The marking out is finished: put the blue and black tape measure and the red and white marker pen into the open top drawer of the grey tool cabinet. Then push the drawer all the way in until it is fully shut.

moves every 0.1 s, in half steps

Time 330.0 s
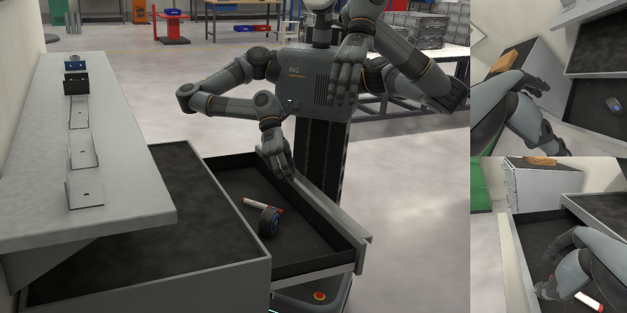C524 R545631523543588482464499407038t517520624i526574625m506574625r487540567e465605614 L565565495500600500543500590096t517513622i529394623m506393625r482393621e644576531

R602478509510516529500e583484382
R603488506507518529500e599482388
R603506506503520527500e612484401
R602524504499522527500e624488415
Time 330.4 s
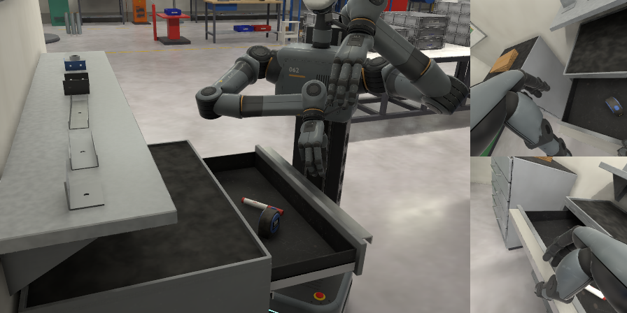C524 R567629524521596483451495413038t517520624i526574625m506574625r487540567e486601590 L565565495500600500543500590096t517513622i529394623m506393625r482393621e644576531

R589548500498522526500e618482436
R575570498498520523500e605466449
R552582494496518519500e588472466
R528584491494514516500e569500485
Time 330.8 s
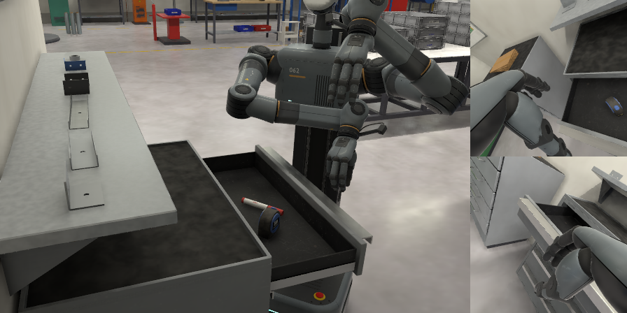C524 R582641524503598480441485421038t517520624i526574625m506574625r487540567e510596578 L565565495500600500543500590096t517513622i529394623m506393625r482393621e644576531

R505570489494512513500e547516498
R482550491497510509500e517516503
R469530489497506507500
R464512490
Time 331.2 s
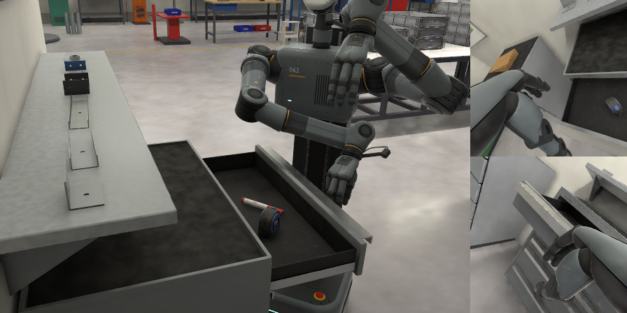C524 R580655521491597477436476427038t517520624i526574625m506574625r487540567e515599578 L565565495500600500543500590096t517513622i529394623m506393625r482393621e644576531

R466500489
R466498489
R456500484
R440500478
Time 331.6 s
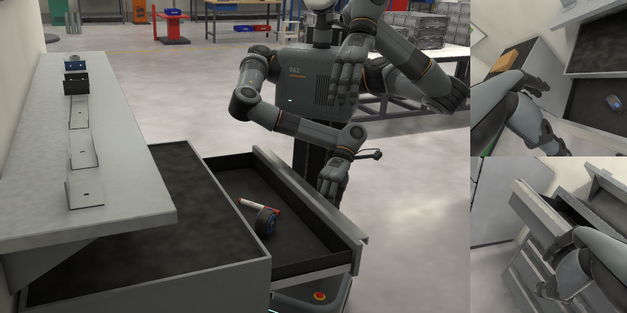C524 R575655519490597476437476427037t517520624i526574625m506572625r487540567e509598579 L566565495500600500543500590096t517513622i529394623m506393625r482393621e645576531

R426500472m500503500e446484509
R416500467m500504500e441480513
R412500465 L497500499
R412500465m500504500
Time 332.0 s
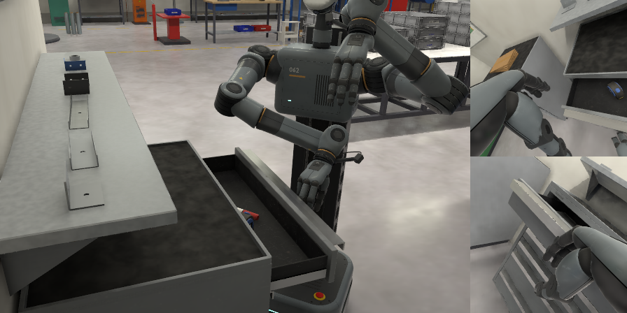C524 R559655513490597476436476427037t517520624i526574625m506572624r487540567e498595582 L565565495500600500543500590096t517513622i529394623m506393625r482393621e644576531

R409500465m500504500e443500526
R409500465m500504500e444498528
R407500466e450490526
R407500466e455486526 L497500499
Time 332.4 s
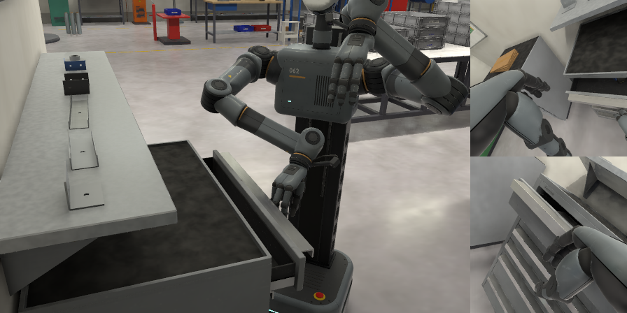C524 R538655505490597477436476427038t517520624i526574625m506574624r487540567e486594587 L565565495500600500543500590096t517513622i529394623m506393625r482393621e644576531

R414500468e461486524
R427498474
R443498480
R459498486
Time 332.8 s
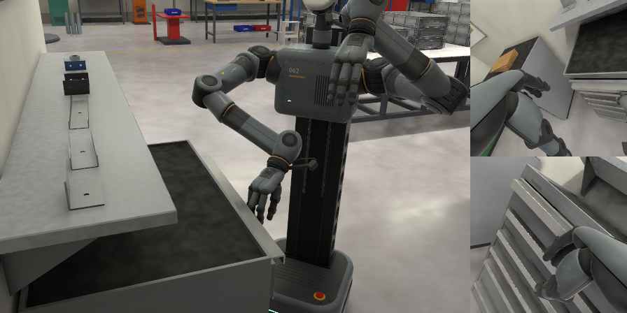C524 R523655500490597477436476427038t517520624i526574625m506575624r487540567e480592591 L565565495500600500543500590096t517513622i529394623m506393625r482393621e644576531

R477498491
R493500497m500499500
Rm500498500
Rm500498500
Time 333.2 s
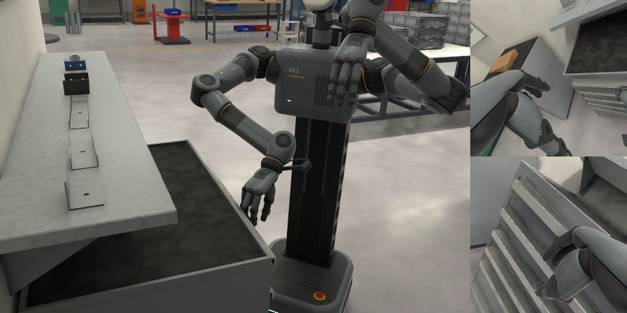C524 R520655499491597477436476427038t517520624i526574625m506576624r487540567e479592592 L565565495500600500543500590096t517513622i529394623m506393625r482393621e644576531

hold
Rm500499500
hold
R496498498
R492498498
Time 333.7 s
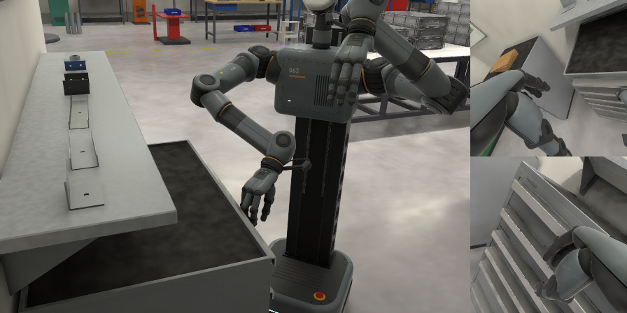C524 R519655498490597477436476427038t517520624i526574625m506574624r487540567e478591592 L565565495500600500543500590096t517513622i529394623m506393625r482393621e644576531

R489500498
R491500497
R487500494
R486500493
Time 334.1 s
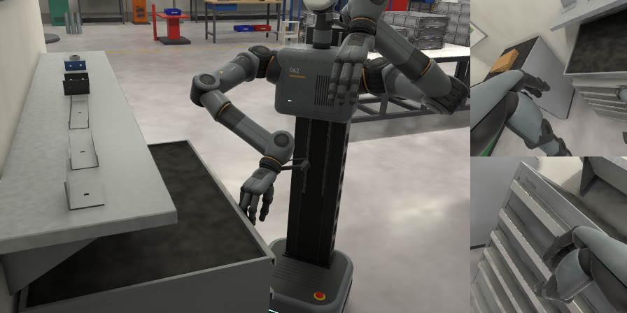C524 R518655498490597476437476427036t517520624i526574625m506571624r487540567e478591593 L565565495500600500543500591096t517513622i529394623m506393625r482393621e644576531

R483502492m500503501
R480502492m500505501
R476502489m500507501 L496502498
R496502498500500500500
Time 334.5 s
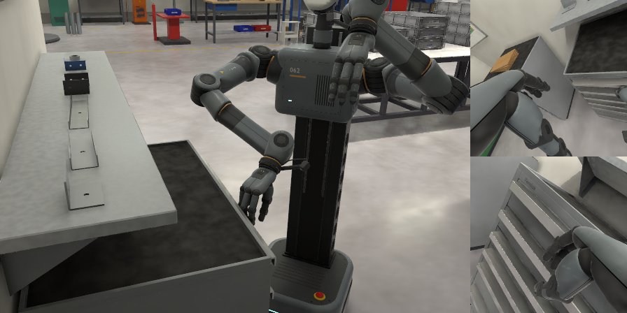C524 R518654498490596476437475427035t517520624i526574625m506568624r487540567e478591593 L566565496499600500543500590096t517513622i529394623m506393625r482393621e644576531

R497502499502502499500m500510501
Rm500509500
hold
R493500497
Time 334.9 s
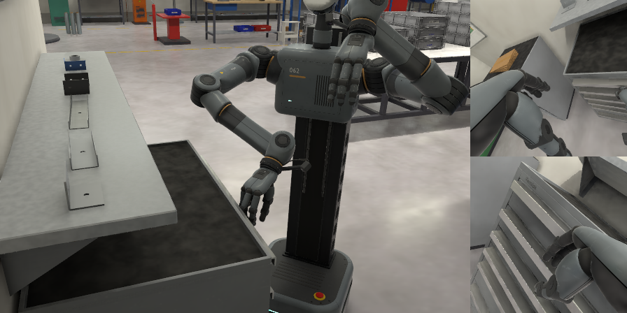C524 R519655498489597476437475427038t517520624i526574625m506574625r487540567e478592593 L565565495500600500543500590096t517513622i529394623m506393625r482393621e644576531

hold
hold
R504496502
R521494510
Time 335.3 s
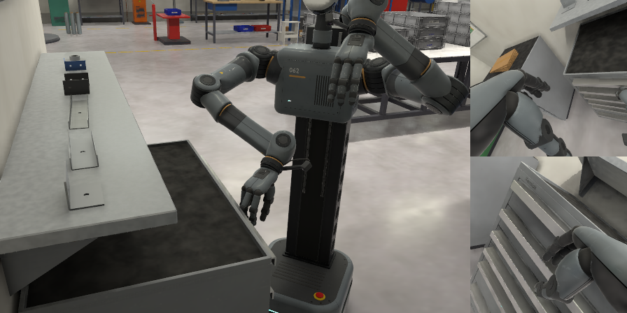C524 R519655498489597476437475427039t517520624i526574625m506577625r487540567e478592592 L565565495500600500543500590096t517513622i529394623m506393625r482393621e644576531

R548490518501500497500m500502500
R569486524m500496500
R574480525m500495500e530496477 L501498502
R573476523e532492476 L502500499
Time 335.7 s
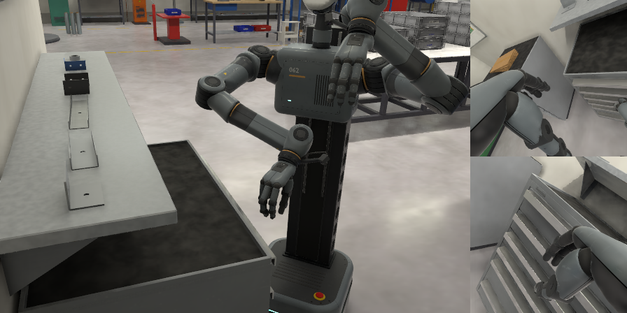C524 R534651503490597476436476427038t517520624i526574625m506575625r487540567e483592589 L565565495500600500543500590096t517513622i529394623m506393625r482393621e644576531

R553480518 L500500500
R531486513 L500500500
R512490507 L497498499
hold
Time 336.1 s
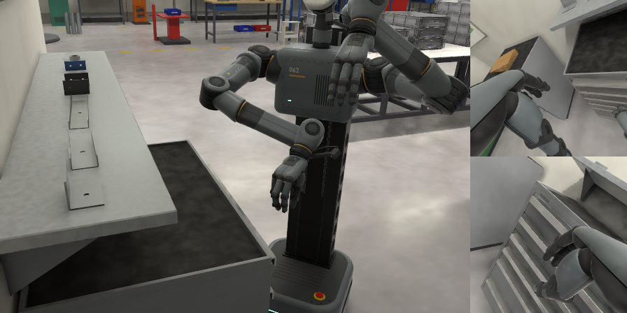C524 R540648506490597476436476427038t517520624i526574625m506574625r487540567e486592587 L565565495500600500543500591096t517513622i529394623m506393625r482393621e645576531

L498500501
hold
hold
hold
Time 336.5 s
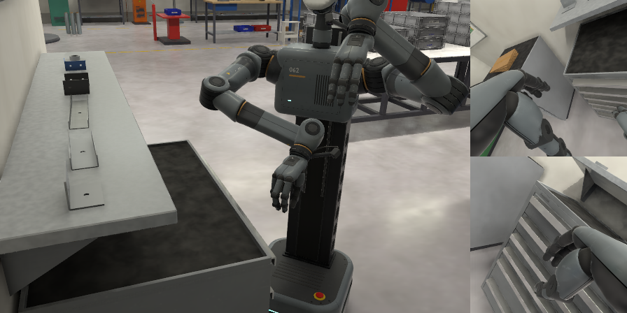C524 R540648506490597476436476427038t517520624i526574625m506574625r487540567e486592587 L565565495500600500543500590096t517513622i529394623m506393625r482393621e644576531

hold
hold
hold
hold
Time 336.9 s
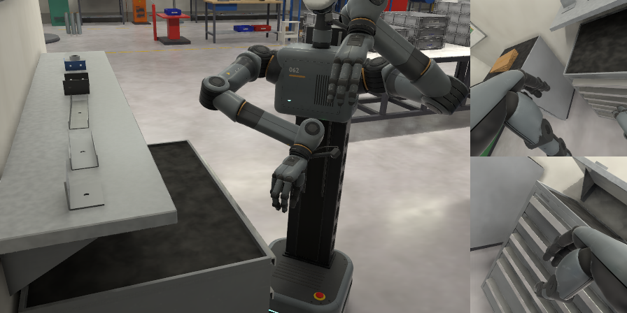C524 R540648506490597476436476427038t517520624i526574625m506574625r487540567e486592587 L565565495500600500543500590096t517513622i529394623m506393625r482393621e644576531

done
